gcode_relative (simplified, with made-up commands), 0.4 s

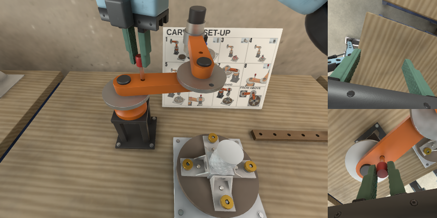R 492 51 301, 0 0 -100, -43 -90 0, 19. L 267 484 206, 0 0 -100, 100 6 0, 72. Base. Head 0 50. Camera 210 0 468, 64 0 -77, 0 -100 0

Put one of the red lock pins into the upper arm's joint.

T1 G91 G1 X0.0 Y0.2 Z-24.9 A0.0 B0.0 C0.0 S0.0
